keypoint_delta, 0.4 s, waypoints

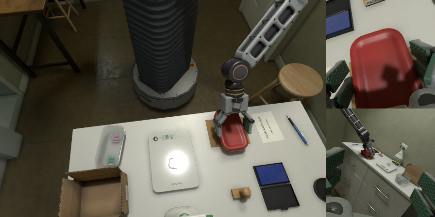R -364 417 798, 70 9 -71, -71 -9 -70, 112. L 248 679 253, 8 75 -65, -99 0 -12, 97. Camera 735, -2 89 46, 100 3 0

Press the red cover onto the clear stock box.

R500500500 L500485500511500500487500497
